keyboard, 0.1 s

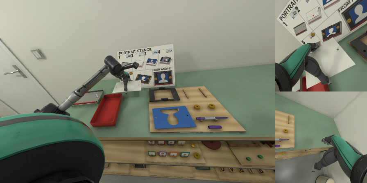R 434 168 111, 0 100 0, 65 0 76, 96, tips 15 -12 123, 21 106 124, 4 106 125, -13 107 122, -28 104 102. L -113 321 516, 0 100 0, -5 0 -100, 96, tips 16 21 118, 21 -116 118, 4 -114 121, -13 -115 118, -32 -108 100. Base. Head 41 26. Camera 409, -8 58 81, 99 14 0

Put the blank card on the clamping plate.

L> a23 w2
